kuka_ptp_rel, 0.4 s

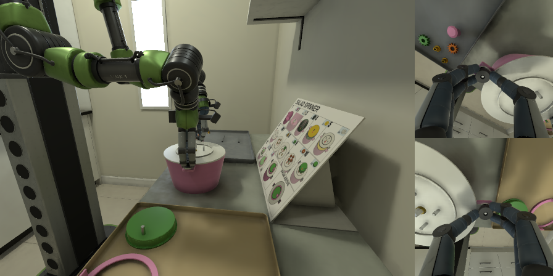R joints -4 18 72 36 -98 80, 559 -136 131, 1 -6 -100, 29 -96 6, 16, tips 0 -16 144, 12 18 146, -12 18 146. L joints -12 5 89 24 -66 136, 525 89 131, -4 5 -100, 62 -78 -6, 17, tips 0 17 144, 12 -16 145, -12 -17 146. Torso joints 800. Base. Camera 727 -580 336, -24 93 -29, 97 25 -1

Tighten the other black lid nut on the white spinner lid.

R: PTP_REL {A1 -1.78, A2 -6.24, A3 8.48, A4 -8.16, A5 22.88, A6 37.96}
R: GRIP(0.7)
R: SET_thumb({thumb_x 0.0, thumb_y 3.1, thumb_z -2.2})
R: SET_index({index_x 0.0, index_y -2.7, index_z -1.5})
R: SET_middle({middle_x 0.0, middle_y -2.8, middle_z -1.5})
L: PTP_REL {A1 1.56, A2 6.05, A3 -7.76, A4 7.63, A5 -22.47, A6 -36.03}
L: GRIP(0.6)
L: SET_thumb({thumb_x 0.0, thumb_y -7.8, thumb_z -4.0})
L: SET_index({index_x 0.0, index_y 6.1, index_z -2.4})
L: SET_middle({middle_x 0.0, middle_y 6.3, middle_z -2.6})
